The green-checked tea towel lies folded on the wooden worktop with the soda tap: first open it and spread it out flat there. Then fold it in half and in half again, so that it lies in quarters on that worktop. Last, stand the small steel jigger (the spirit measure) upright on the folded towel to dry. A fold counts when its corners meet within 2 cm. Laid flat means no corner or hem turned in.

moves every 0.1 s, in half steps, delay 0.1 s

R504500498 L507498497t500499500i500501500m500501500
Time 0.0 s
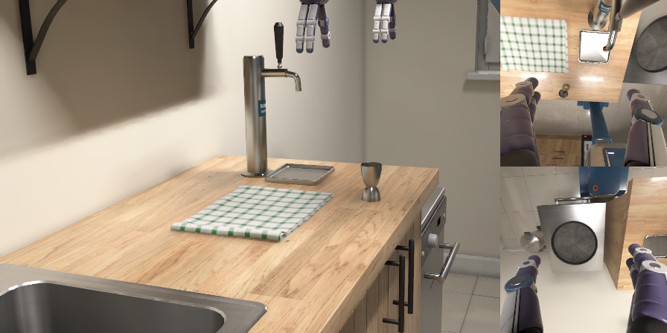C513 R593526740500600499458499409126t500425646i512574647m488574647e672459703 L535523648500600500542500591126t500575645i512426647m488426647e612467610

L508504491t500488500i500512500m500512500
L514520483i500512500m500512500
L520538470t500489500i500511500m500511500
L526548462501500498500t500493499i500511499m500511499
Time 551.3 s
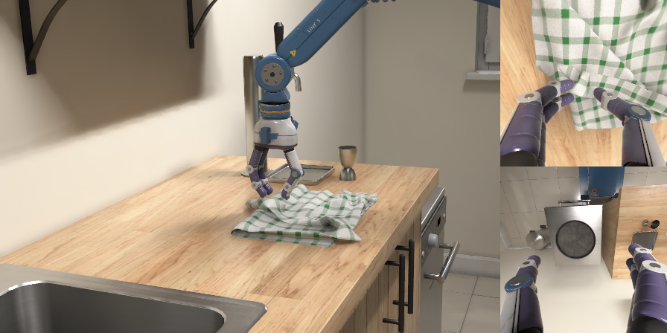C513 R593499740500600499458499409126t500425646i512574647m488574647e672431703 L507590585498600502582503443028t500523645i512478646m488478646e576479573

L508496496498484506500
L509494501501470513500
L509494504501456520500
L510494507499446523500
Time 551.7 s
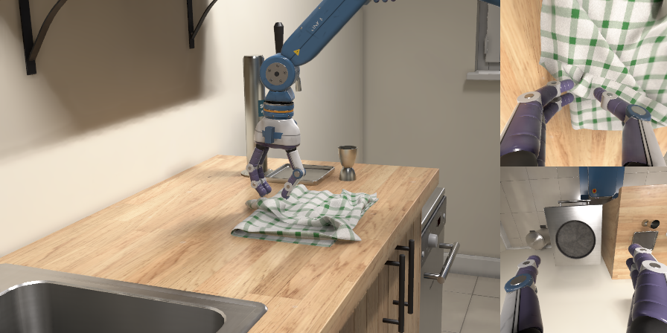C513 R593499740500600499458499409126t500425646i512574647m488574647e672431703 L507590587491600502589508455028t500523645i512478646m488478646e576478572

L512494508499444523500
L512494511500442524500
L512494511502440526500
L513496509502440526500
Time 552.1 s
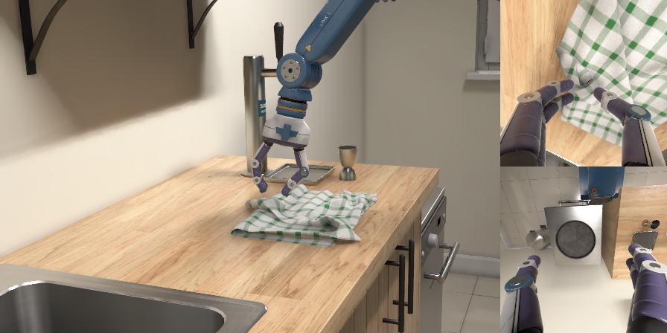C513 R593499740500600499458499409126t500425646i512574647m488574647e672431703 L507589590475597495597525493028t500523645i512478646m488478646e579473572

L512496511500442524500
L510498509500444524500
L510504507501454520500
L511510502500466514500
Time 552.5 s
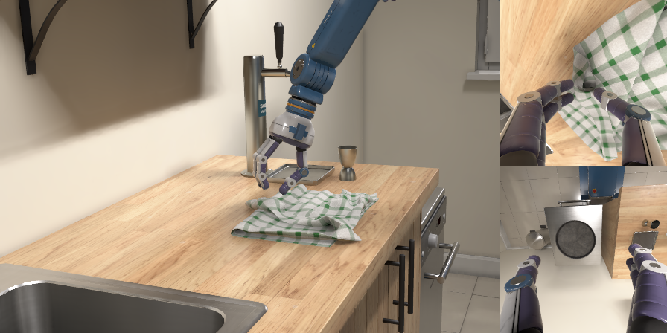C513 R593499740500600499458499409126t500425646i512574647m488574647e672431703 L507589593462591484586541531028t500523645i512478646m488478646e579470579

L511518498499480509500
L509522494
L508524491
L508524491
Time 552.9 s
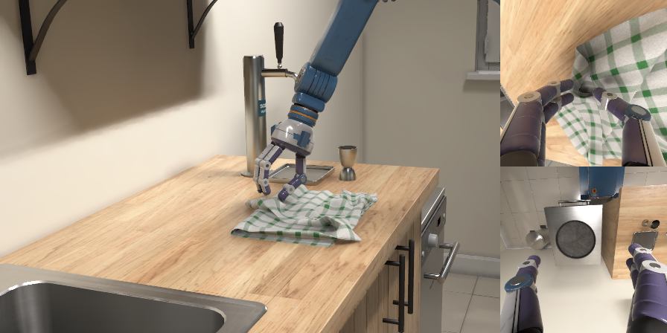C513 R593499740500600499458499409126t500425646i512574647m488574647e672431703 L506593594460589479579545541028t500523645i512478646m488478646e577472585

L507522493
L509516494
L512508493
hold
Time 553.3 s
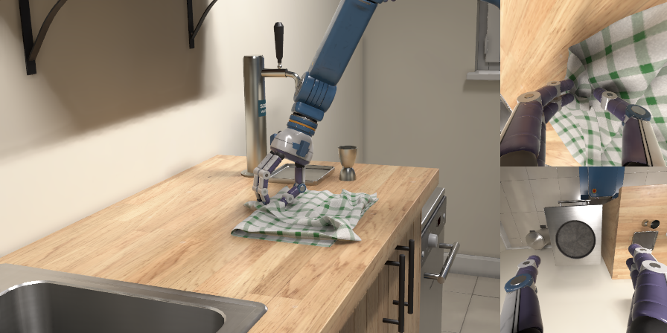C513 R593499740500600499458499409126t500425646i512574647m488574647e672431703 L506597594460589479580545541028t500523645i512478646m488478646e576476587

hold
L510500492
hold
Lt500501501
hold
L509500494
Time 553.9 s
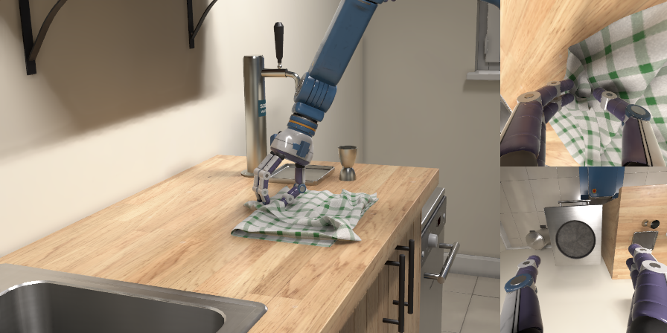C513 R593499740500600499458499409126t500425646i512574647m488574647e672431703 L506597594460589479580545541028t500522645i512478646m488478646e575476587

hold
hold
hold
L510500492496498507500t500502500
L512500493494498513500
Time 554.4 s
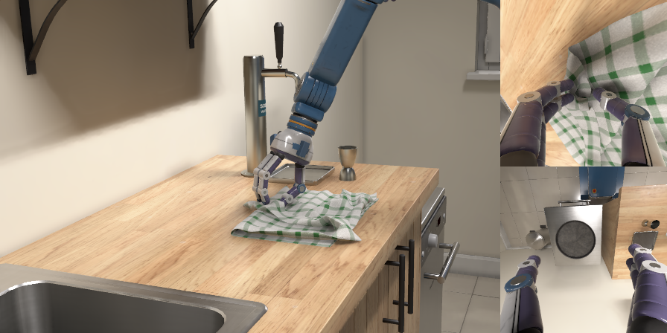C513 R594499740500600499458499409126t500425646i512574647m488574647e672431703 L506597594460589479580545541027t500522646i512478646m488478646e575476587

L512500493492500516500
L511500495490500518500t500502501
L511500495490500518500
L511500495492500516500
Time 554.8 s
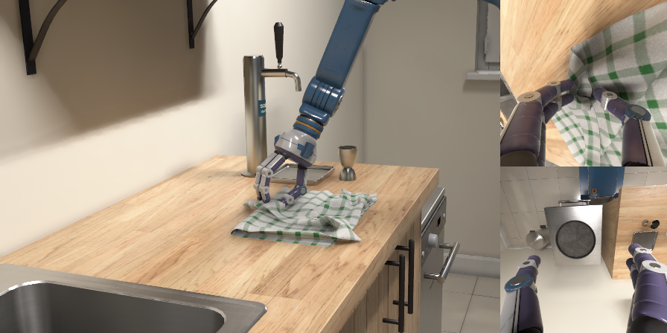C513 R594499740500600499458499409126t500425646i512574647m488574647e672431703 L506597594451584475574555538028t500523645i512478646m488478646e576476590

L509500494493500510500
hold
hold
hold
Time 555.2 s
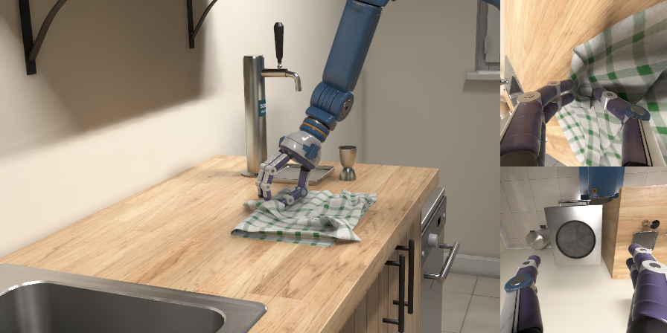C513 R594499740500600499458499409126t500425646i512574647m488574647e672431703 L507596594445579472570561536028t500523646i512478646m488478646e575477592

L503502492
L499502490
L497502491
L495500489
L495500489
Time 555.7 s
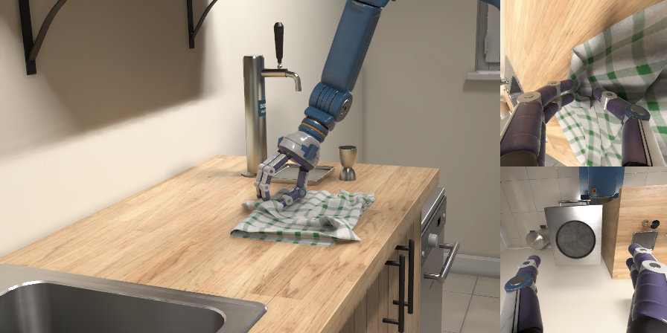C513 R594499740500600499458499409126t500425646i512574647m488574647e672431703 L506597594445579472570561536028t500523646i512478646m488478646e575477592

L495502489
L497500491t500501500
L498500492
hold
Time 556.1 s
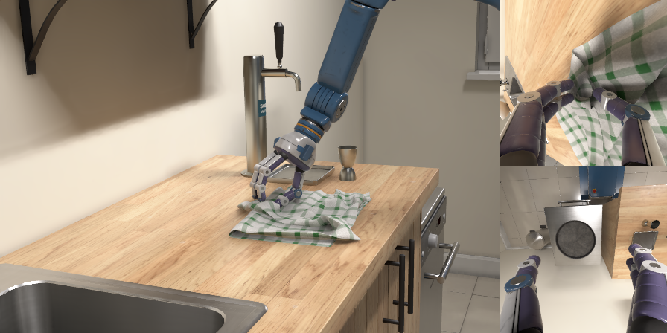C513 R594499740500600499458499409126t500425646i512574647m488574647e672431703 L504597593445579472570561536028t500523646i512478646m488478646e575478592

hold
hold
hold
L506502492503498492500t500496500i500504500m500504500
L505504489508498481500t500495500
